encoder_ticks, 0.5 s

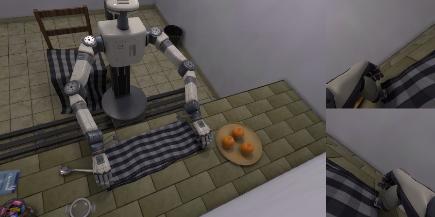R joints 78 30 -69 40 49 -22 24, 886 -336 30, 57 0 -82, 82 -1 57, 32, tips 15 22 124, 21 69 125, 4 69 125, -13 70 121, -27 71 110. L joints 79 22 -74 50 24 -32 54, 880 198 30, 58 0 -82, -82 1 -58, 33, tips 15 -22 125, 21 -70 125, 4 -70 126, -13 -70 122, -27 -72 109. Torso joints 538. Camera 1170 -318 1044, -48 33 -82, 40 91 13
2938,2386,1263,2505,2608,1803,2321,32,15,22,124,21,69,125,4,69,125,-13,70,121,-27,71,110,2942,2300,1210,2612,2322,1686,2658,33,15,-22,125,21,-70,125,4,-70,126,-13,-70,122,-27,-72,109,538

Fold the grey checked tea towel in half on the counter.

2972,2324,1259,2376,2743,1850,2169,30,15,24,124,21,70,126,4,70,126,-13,70,122,-27,71,110,2971,2236,1211,2478,2357,1747,2610,31,15,-24,125,21,-70,126,4,-70,126,-13,-70,122,-27,-72,109,538
